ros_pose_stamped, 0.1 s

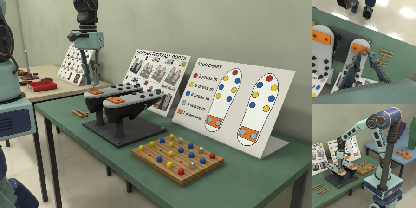R 387 190 187, 0 0 -100, -59 80 0, 26. Base. Camera -37 -772 404, 58 76 -30, 79 -61 0
pose: {position: {x: 0.3867, y: 0.1896, z: 0.1873}, orientation: {x: -0.312, y: 0.950, z: 0.001, w: 0.001}}
gripper: {position: 0.0257}
base: {forward: 0.0000, left: 0.0000, turn_left: 0.000}

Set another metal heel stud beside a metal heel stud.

pose: {position: {x: 0.4000, y: 0.1578, z: 0.1933}, orientation: {x: -0.390, y: 0.921, z: 0.001, w: 0.001}}
gripper: {position: 0.0307}
base: {forward: 0.0000, left: -0.0001, turn_left: 0.000}
